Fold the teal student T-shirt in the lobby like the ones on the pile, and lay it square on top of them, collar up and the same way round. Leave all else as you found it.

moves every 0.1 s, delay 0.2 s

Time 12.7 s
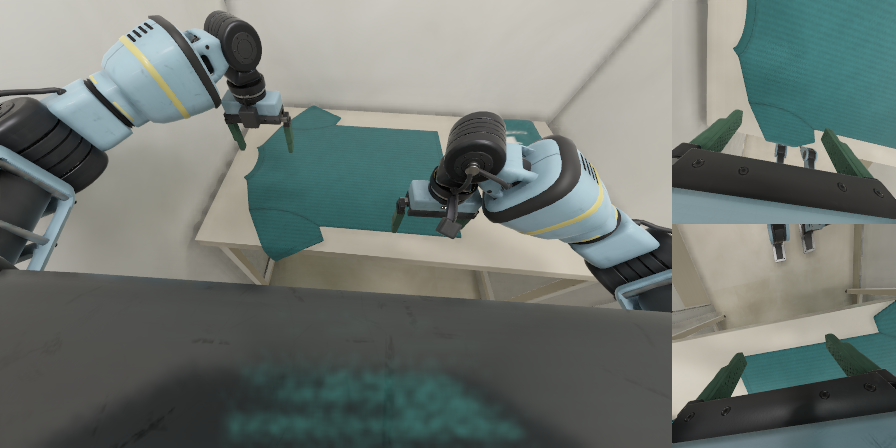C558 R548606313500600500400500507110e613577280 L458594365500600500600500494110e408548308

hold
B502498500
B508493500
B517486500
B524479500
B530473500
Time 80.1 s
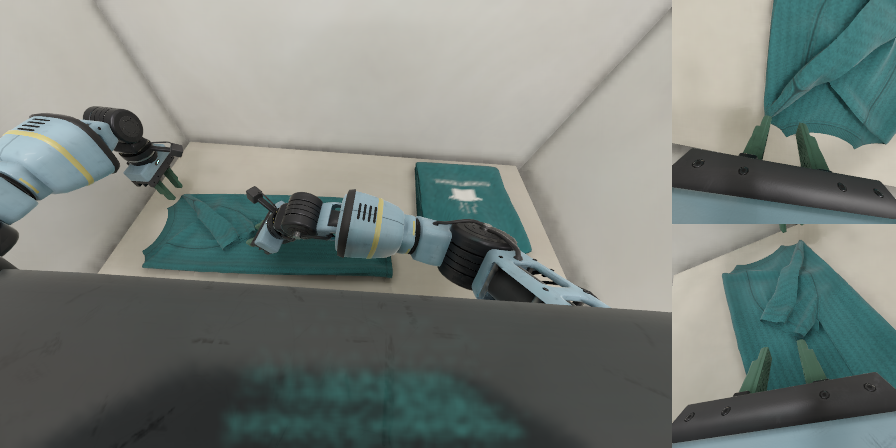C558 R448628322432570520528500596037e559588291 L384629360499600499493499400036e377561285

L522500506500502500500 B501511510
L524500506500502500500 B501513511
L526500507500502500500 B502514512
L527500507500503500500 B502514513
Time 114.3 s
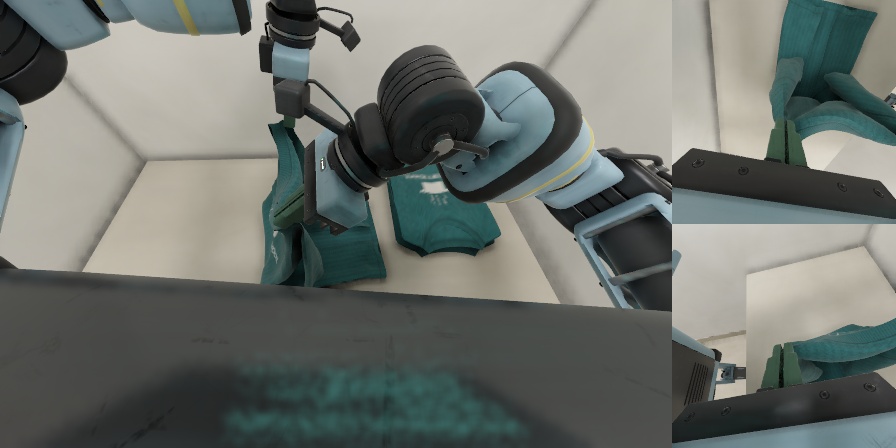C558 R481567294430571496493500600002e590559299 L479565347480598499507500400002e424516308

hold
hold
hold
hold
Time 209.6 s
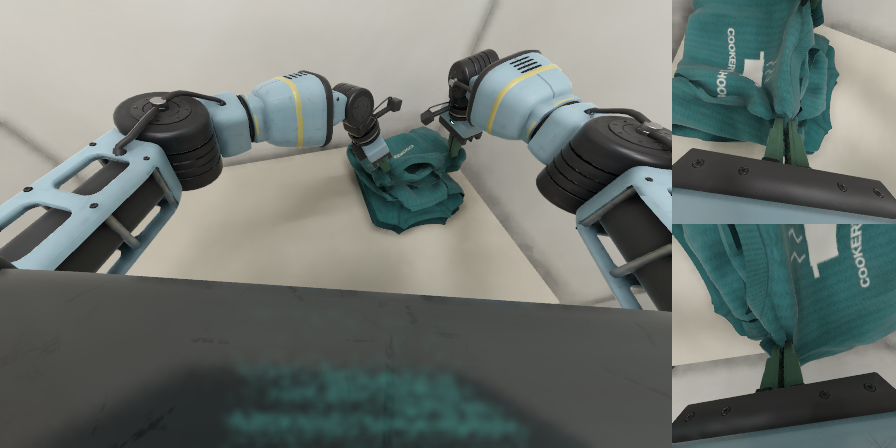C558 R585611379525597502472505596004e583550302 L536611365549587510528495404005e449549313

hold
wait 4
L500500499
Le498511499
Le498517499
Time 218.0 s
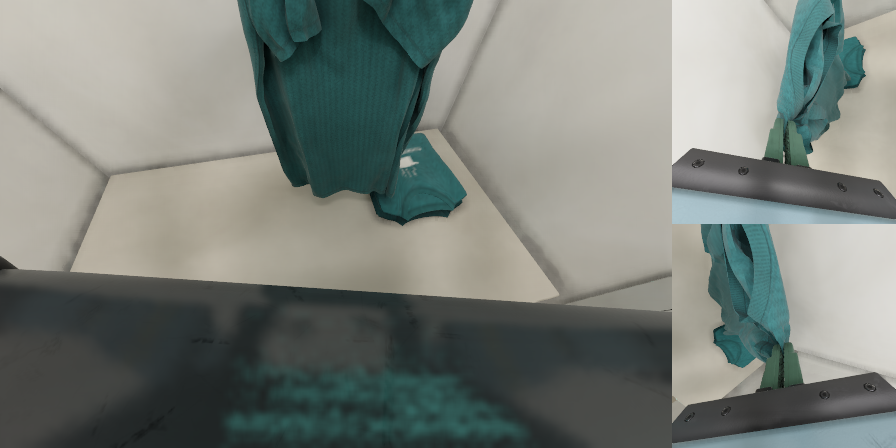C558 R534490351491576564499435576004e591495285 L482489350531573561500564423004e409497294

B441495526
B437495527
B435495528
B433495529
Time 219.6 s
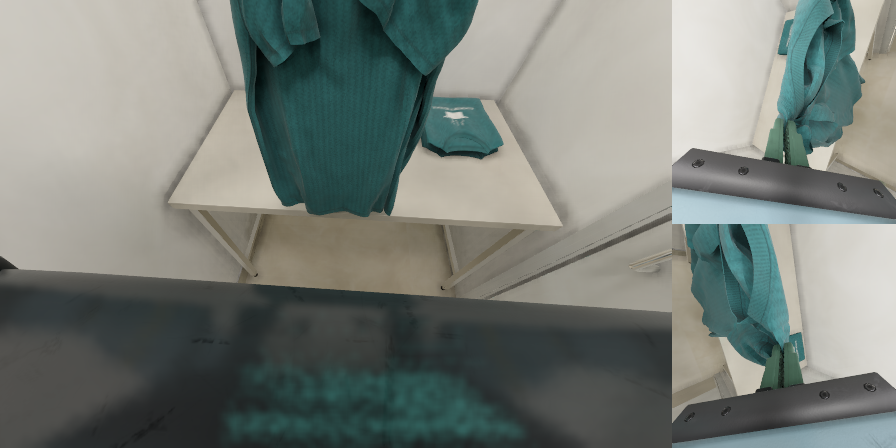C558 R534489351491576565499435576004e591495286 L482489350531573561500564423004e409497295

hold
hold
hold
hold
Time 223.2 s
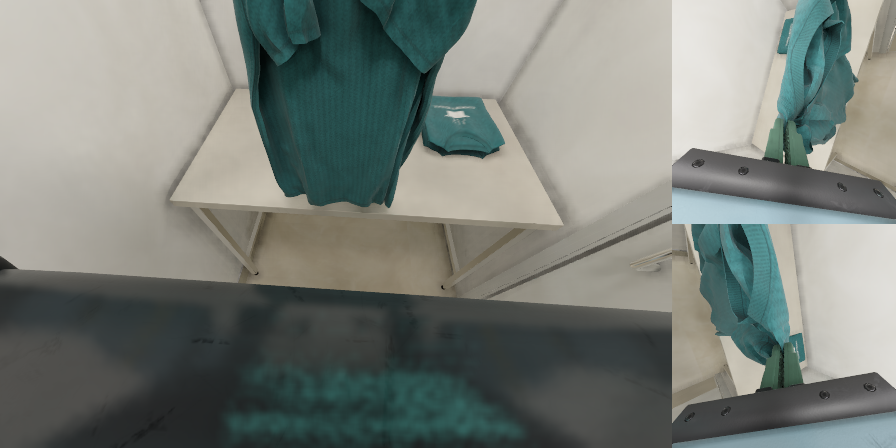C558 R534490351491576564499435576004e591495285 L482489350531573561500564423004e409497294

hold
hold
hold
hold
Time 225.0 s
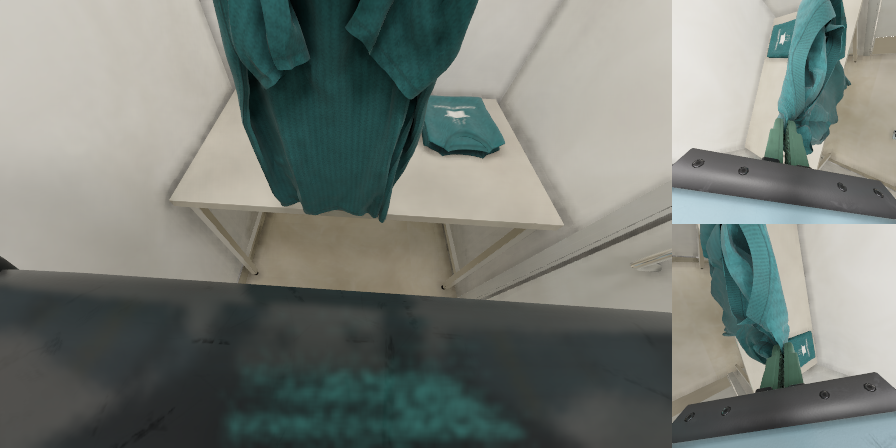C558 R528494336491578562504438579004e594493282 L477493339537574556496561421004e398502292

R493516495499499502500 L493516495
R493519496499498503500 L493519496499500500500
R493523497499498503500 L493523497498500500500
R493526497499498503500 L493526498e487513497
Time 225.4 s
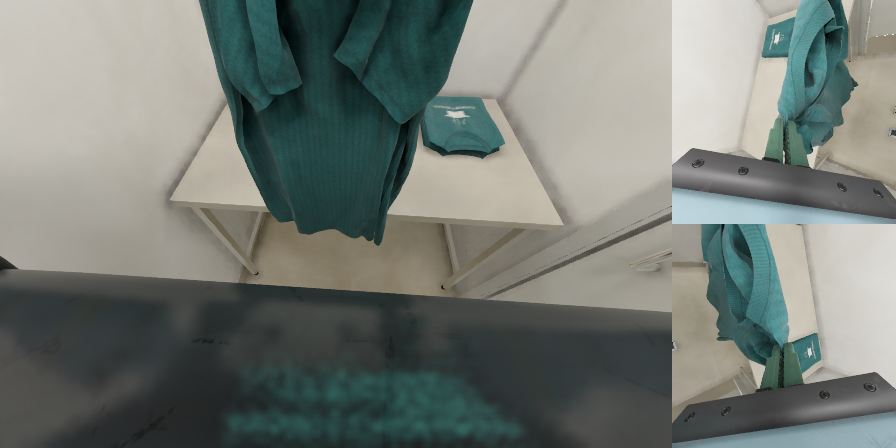C558 R525500333488579561506440579004e596496284 L474500336538575554495560421004e393507291

R494528498499498502500 L494528499e486512495
R496528499 L495528499
R498529501500499501500 L498529501
R500530503 L500530503
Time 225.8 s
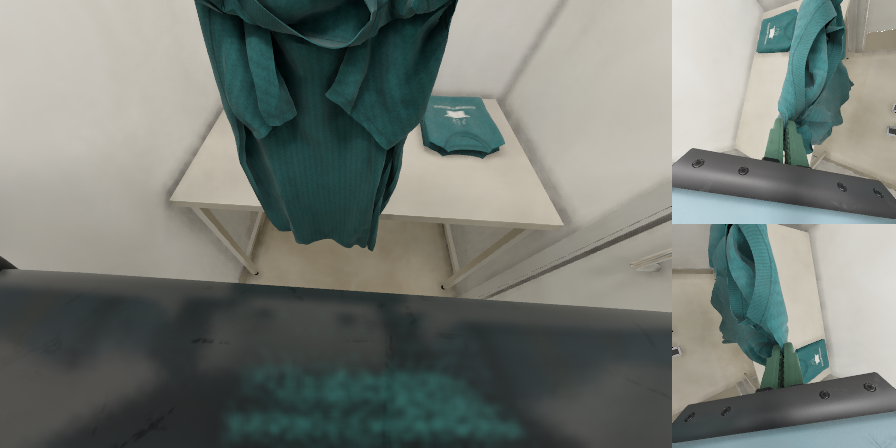C558 R522512332484579559506441580004e599502286 L471511335538576553495559420004e387513289

R502530505501500500500 L501530505501500500500
R502530507502500500500 L501529506502500500500
R500527509502500500500 L501526508502500500500
R500522511503500500500 L501522511503500500500
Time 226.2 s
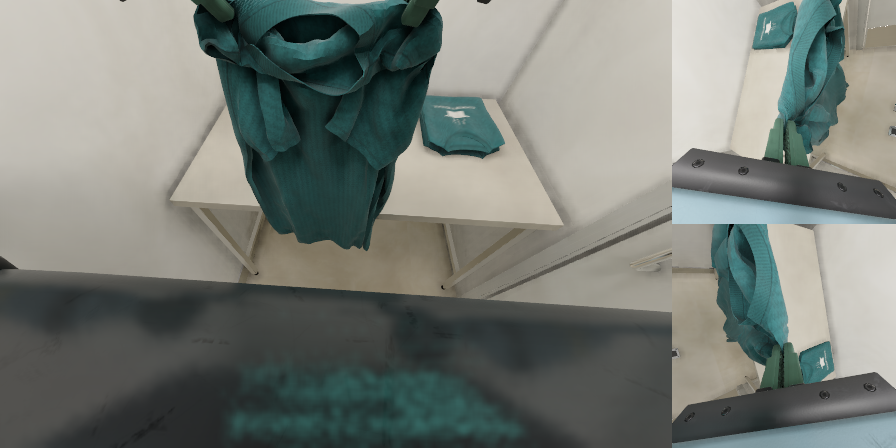C558 R522525333483578560506440580004e603510288 L471525337538575554495560420004e383520290

R501517516504500500500 L501518516504500500500
R502515521505500499500e502508502 L501515521505500500500
R502513527506500499500e501509503 L502512527506500499500
R502511531507500500500e500511504 L502511531507500499500
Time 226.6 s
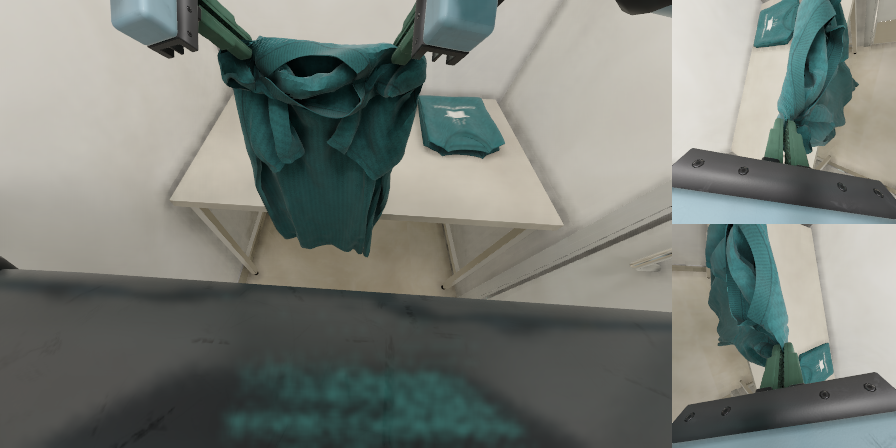C558 R522535339483575564505436577004e604515290 L471534343538572558494564423004e383526291

R502512533507500500500e499512505 L502512534507500500500
R502510533507500500500 L502510534507500500500
R503512531507500500500 L502512531507500499500e504508505
R503512528507500500500 L501513528507500499500
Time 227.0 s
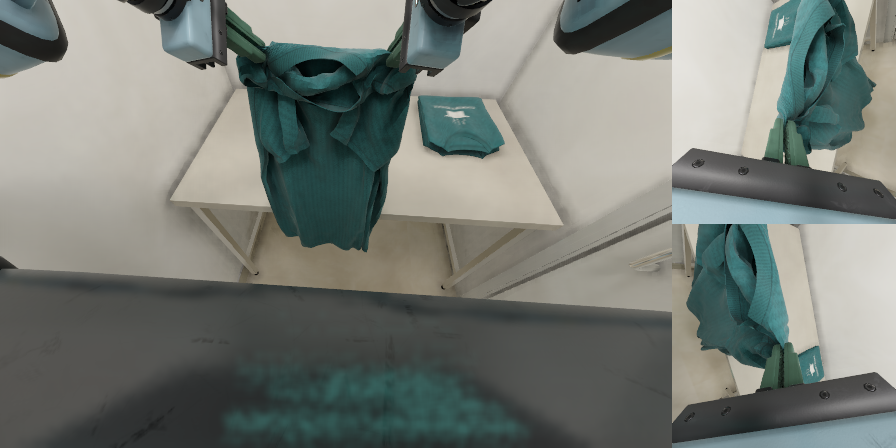C558 R523540353484569571505429570004e603520292 L472539357538566564495571430004e385530294

R502514526506500499500 L501514526506500499500
R502515526505500499500 L501515526506499500500
R502516525505500500500 L502516525506499500500
R502518524506499500500 L502518524505500499500
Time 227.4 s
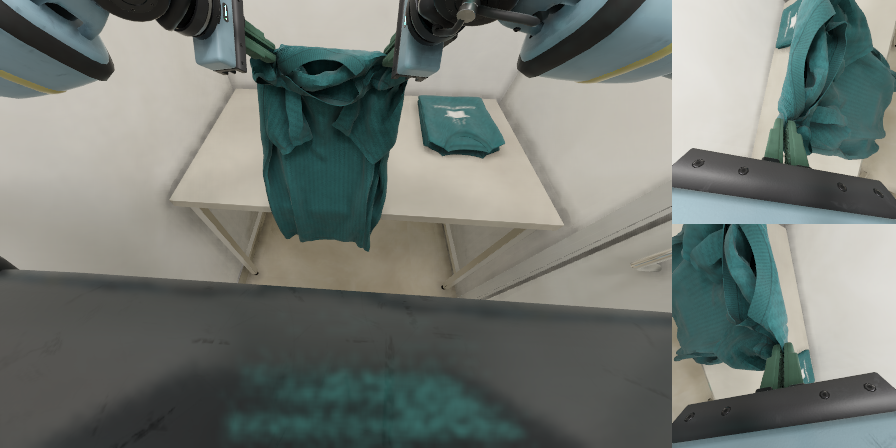C558 R524546366485562577504423563004e602525294 L473545369539560570495577436004e387534296

R501517523506499500500 L501518524505500499500
R501517523505500500500 L501517523505500500500
R501517522504500500500 L501516522505500500500
R501516521505500500500 L501516521505500499500
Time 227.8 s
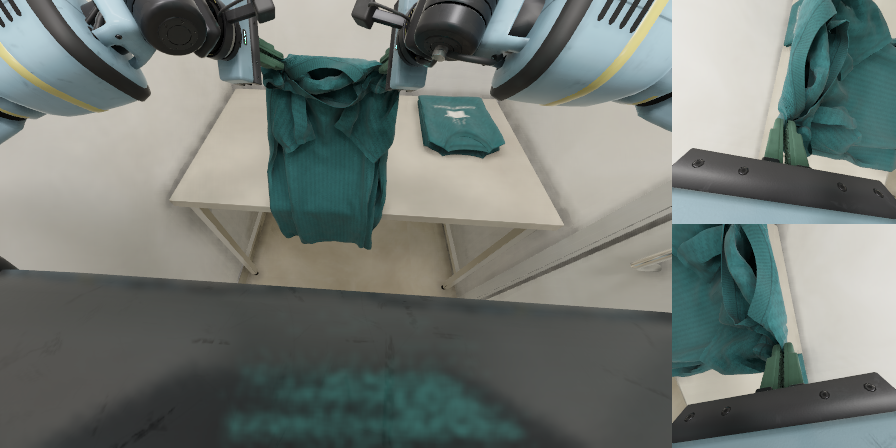C558 R525554376484556581504418557004e600531296 L474553380539554574496582442004e390540298

R501516520505500500500e494509504 L501516521505500499500
R502517520504500500500 L501516520504500500500
R502515519504500499500 L501516519504500500500
R502515518504500499500 L502515518504500500500
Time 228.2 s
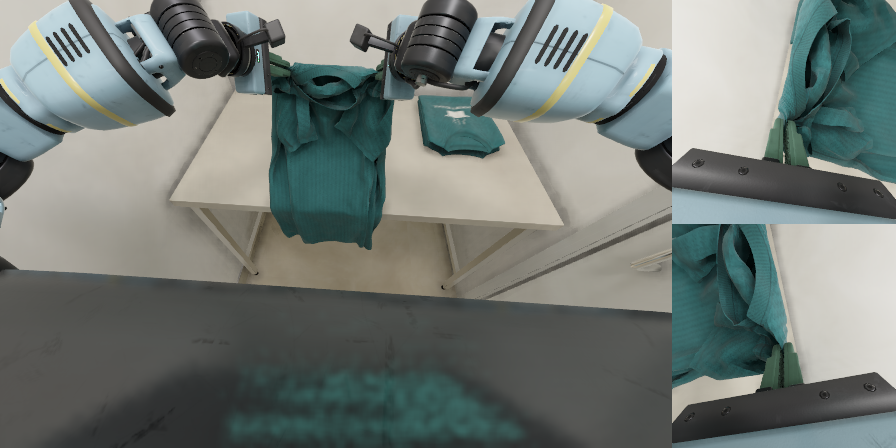C558 R525561386484551585504415552004e598536298 L474561389540549578496585448004e393545300

R501515517504500500500 L502515517504500500500e508507504
R501514517503500500500 L501514516503500499500
R501513516503500500500 L501513515503499499500
R501512514503500500500 L500513515503499500500
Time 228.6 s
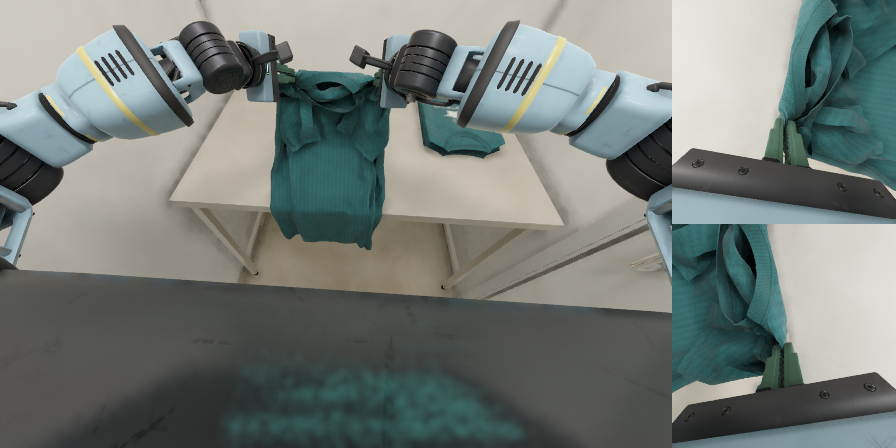C558 R526568394485546587503412547004e595541299 L475567397540545580496588453004e397549302

R501513513503500500500 L501512514503500500500
R501511513503500500500 L500511513503500500500
R500512512503500500500 L500512512503500500500
R501510511 L501510511
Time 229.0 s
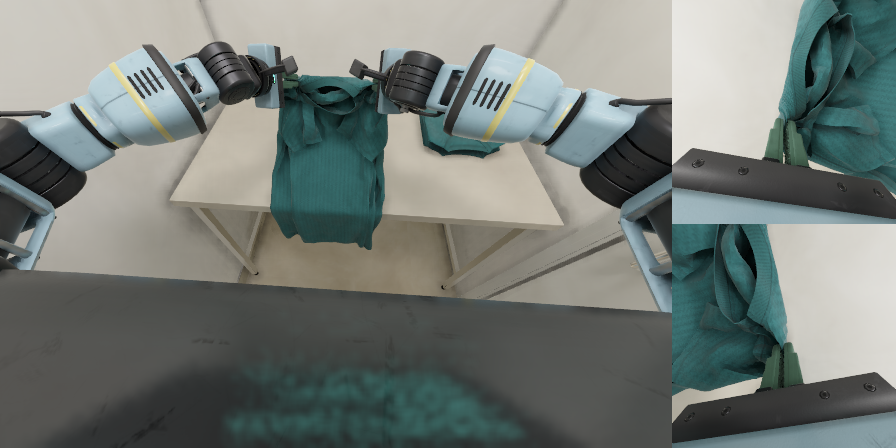C558 R526574401485543589503410544004e591546300 L475573404540541582497590456004e400553304

R501510510502500500500 L501510510502500500500
R501508509 L501508509
R501505505 L500505506
R500501502 L500501502501500500500
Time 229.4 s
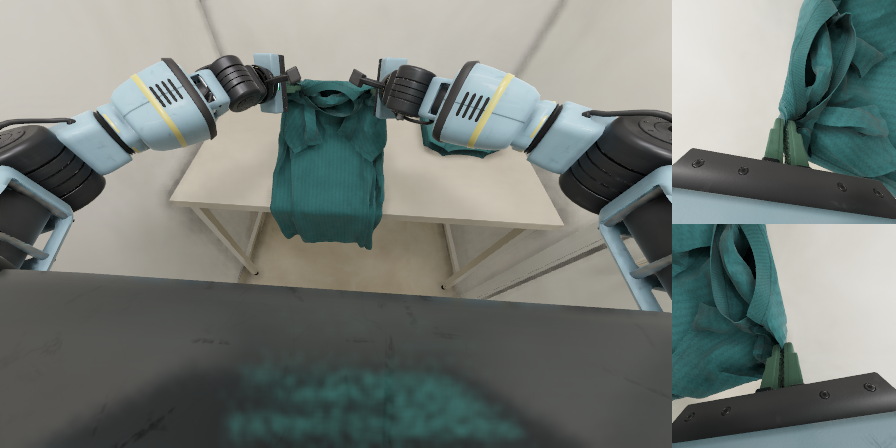C558 R526578405485540590503409541004e588549301 L476578409540539583497591459004e404555305

hold
R500500500501500500500
hold
hold
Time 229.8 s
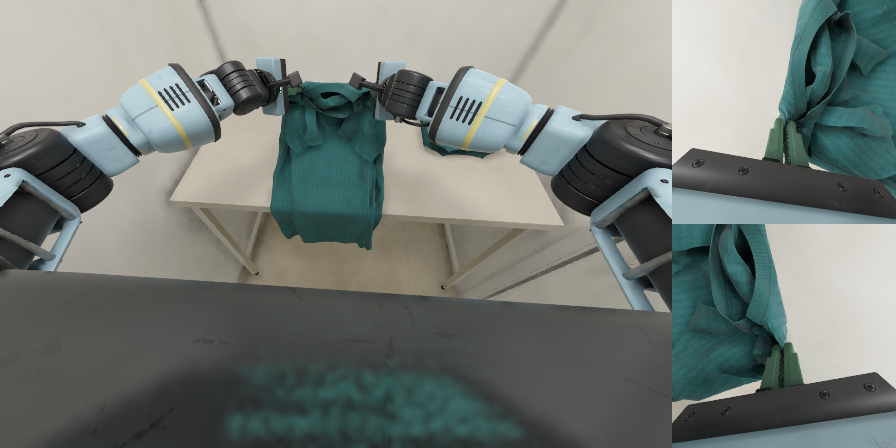C558 R527579406485540590503409541004e588550301 L476579410540538583497591459004e404556305

hold
hold
hold
R499499500
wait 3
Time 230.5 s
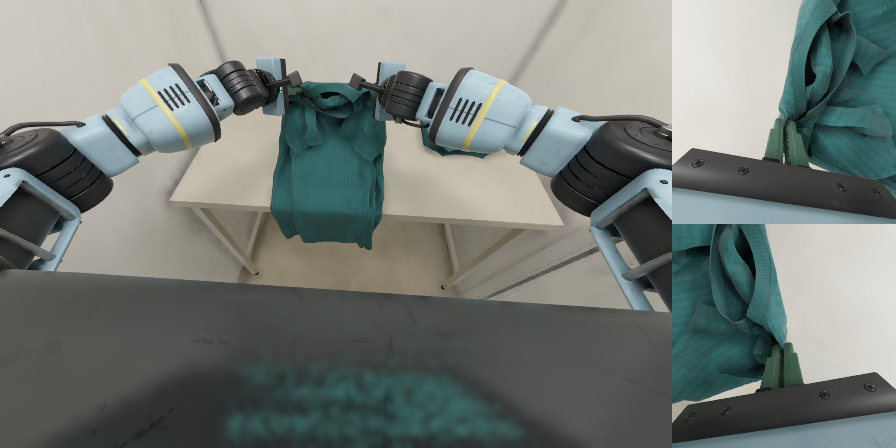C558 R526579406485539591503408540004e588550301 L476579410540538583497591459004e404556305

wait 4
B502500500
B512500500
B527500500
B541500500
L500504506 B550500500
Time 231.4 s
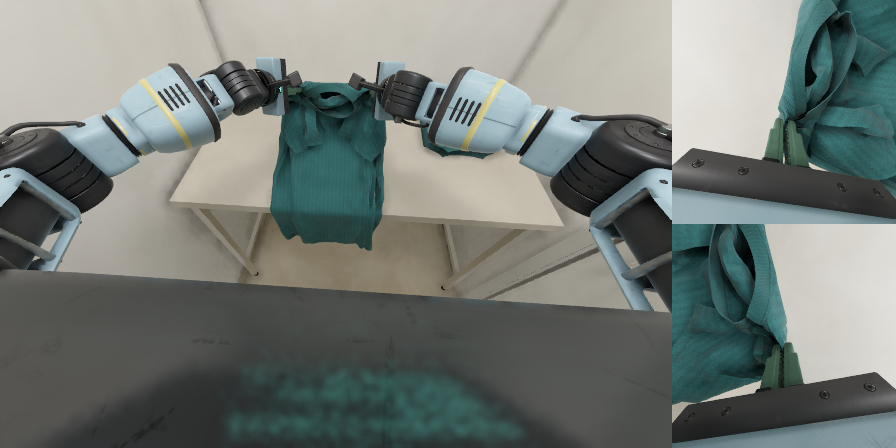C558 R526578407485539591503408540004e588550305 L476578410540538584497592460004e404556309

R501503504 B552500500
B547500500
B536500500
B520500500
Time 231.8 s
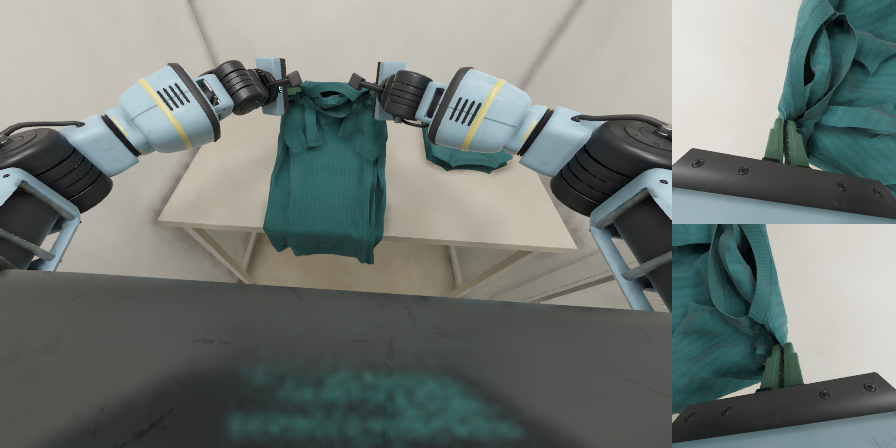C558 R526579406485540591503409540004e588550303 L476579409540539583497591459004e404556307

hold
hold
hold
hold
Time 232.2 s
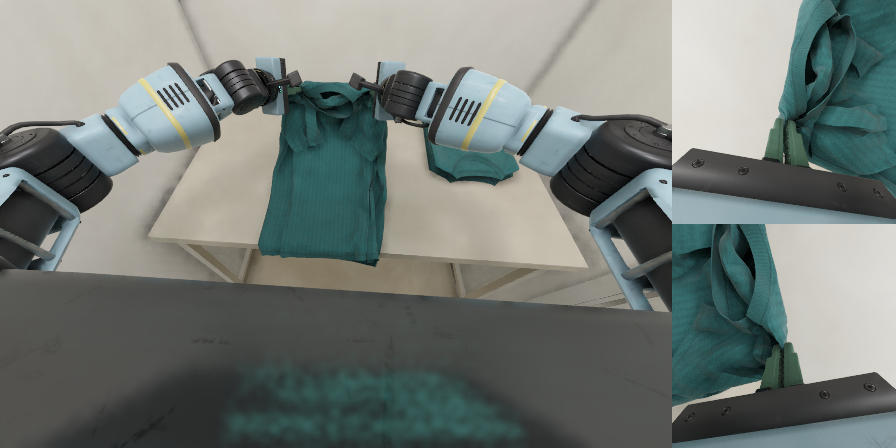C558 R526579406485540591503409540004e588550300 L476579410540539583497591459004e404556304

hold
hold
hold
hold
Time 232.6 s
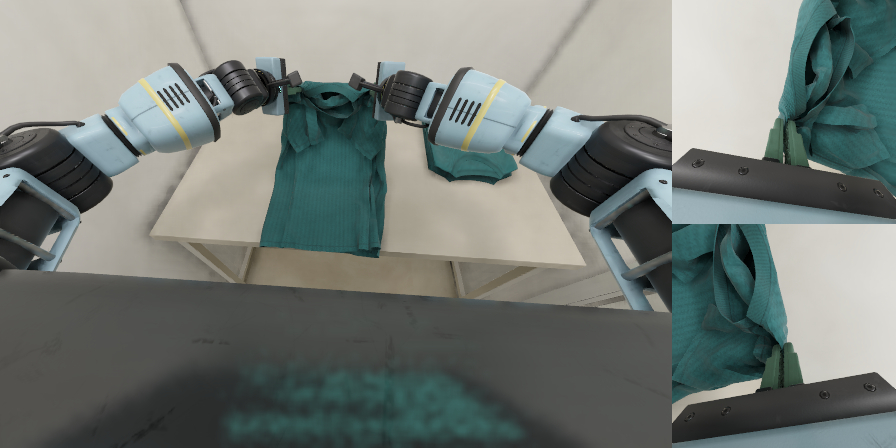C558 R526579406485539591503409540004e588550301 L476579410540539583497591459004e404556305

hold
hold
hold
hold
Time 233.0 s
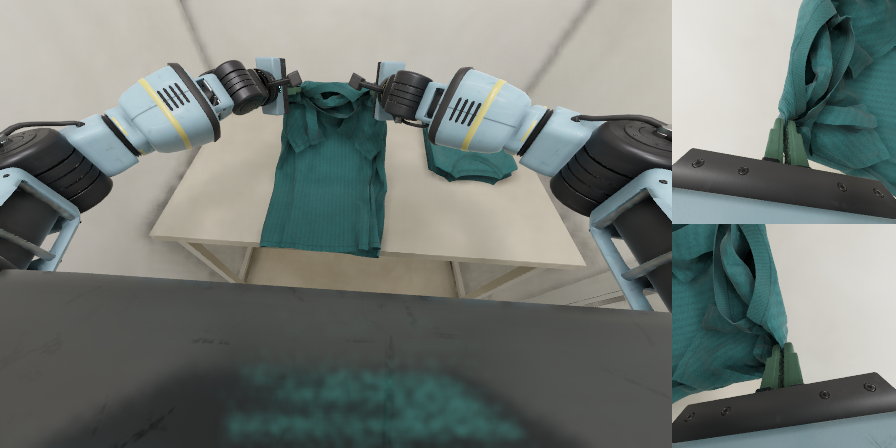C558 R526579407485539591503408540004e588550301 L476579410540538583497591459004e404556305

R500500498 L500500498
R500500498 L500500498 B502500500
R500500497 L500500497 B503500500
R500500497 L500500497 B504500500
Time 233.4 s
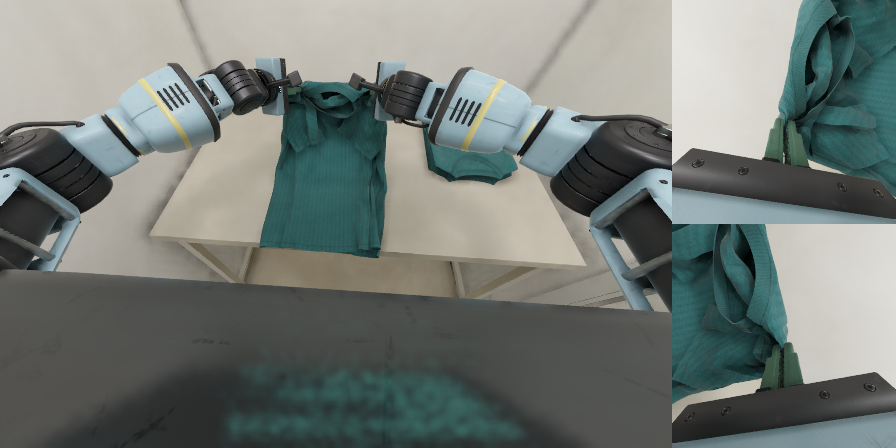C558 R526579406485539591503408540004e588550301 L476579409540538583497591459004e404556305

R500500495 L499500495 B505500500
R500499494 L499499494 B506500500
R500500493 L500500493 B507500500
R499501492 L500501492 B508501500
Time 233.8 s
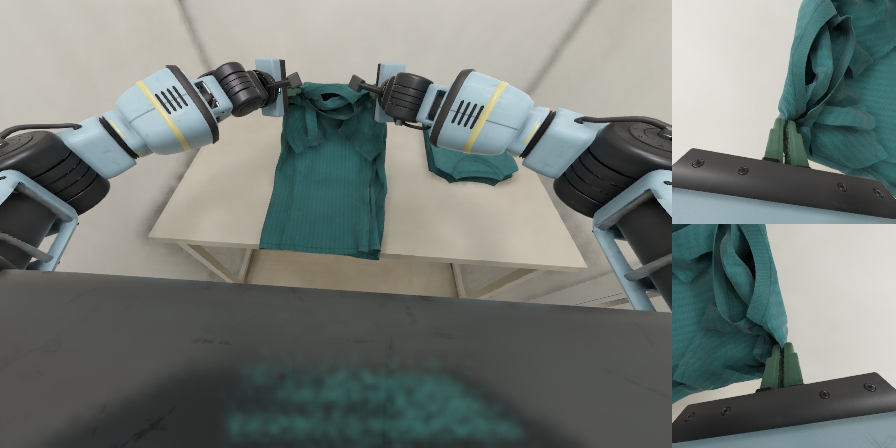C558 R526579404485539591503408540004e590550301 L476578407540538583497591459004e402556304

R500500492 L500500491 B509501500
R500499491 L499500491 B510500500
R500499489 L499500490 B511500500
R500500489 L501500489 B511500500
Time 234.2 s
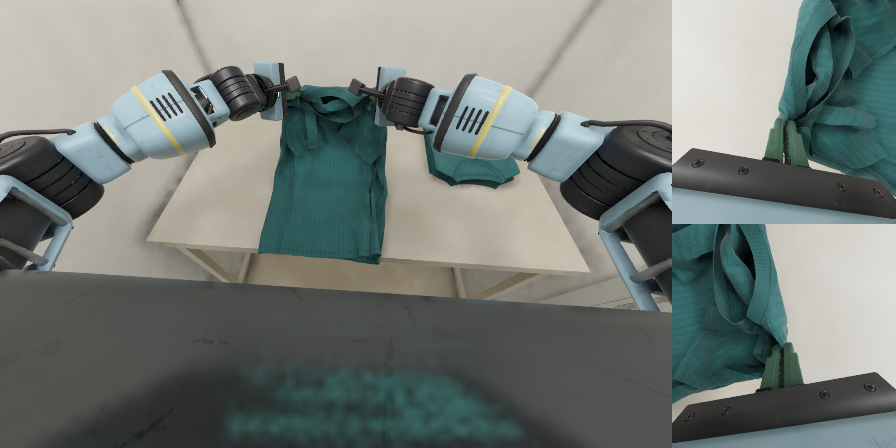C558 R526579400485539591503408540004e593550300 L476578404540538583497591459004e400558303

R499500488 L500500488 B512500500
R499500487 L499500487 B513501500
R499500487 L500500487 B514501500
R499501487 L499500487 B514500500
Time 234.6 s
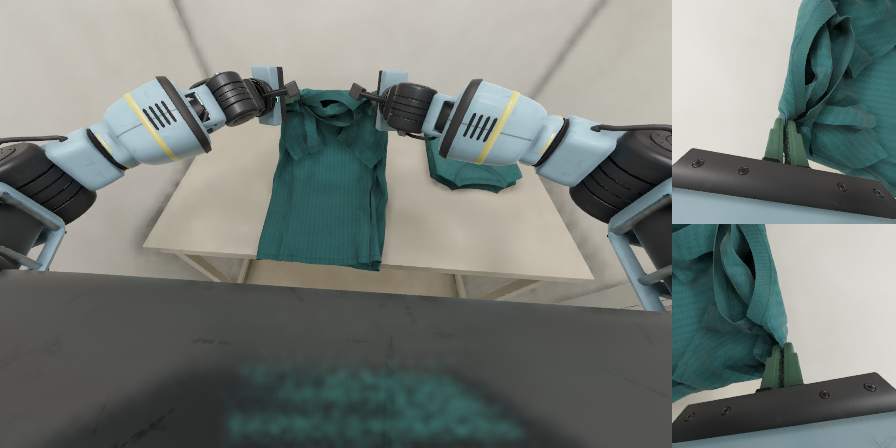C558 R526579395485539591503408540004e596551299 L475579398540538583497591459004e396559301

R500501486 L499500486 B515500500
R500500484 L501499484 B515501500
R499500484 L500500484 B515501500
R499500485e507498497 L499501484 B516500500
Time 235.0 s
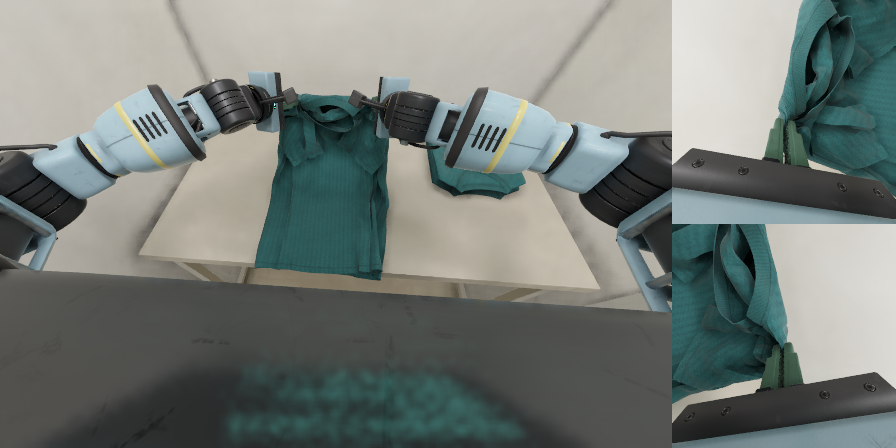C558 R526579389485539591503408540004e599552298 L475578392540538583497591459004e392560299

R499500484e507497497 L499500484 B517500500
R501500484 L500500485 B517501500
R500500484 L500500484 B516501500
R498500483 L499500483 B516501500
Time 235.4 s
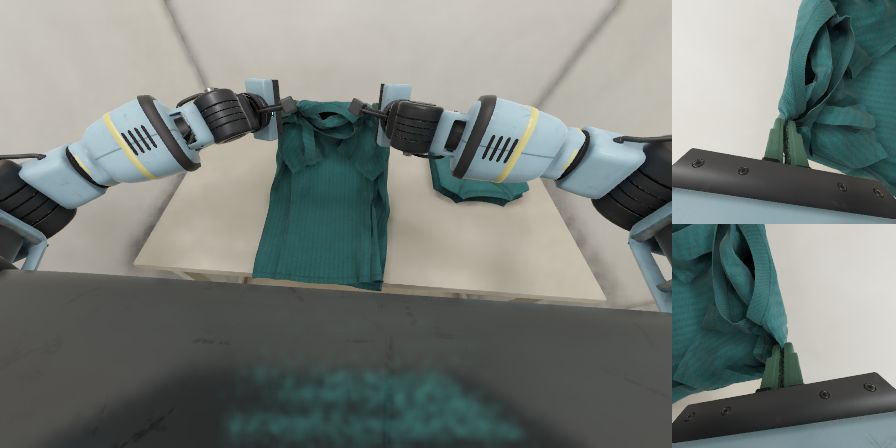C558 R525579382485539591503408540004e602551296 L475578385540538583497591459004e389561296

R499499483 L499499483 B517500500
R500500484 L500499483 B517500500
R500500484e505497498 L500500484 B517500500
R499500483e504491499 L500501484e493498495 B517501500
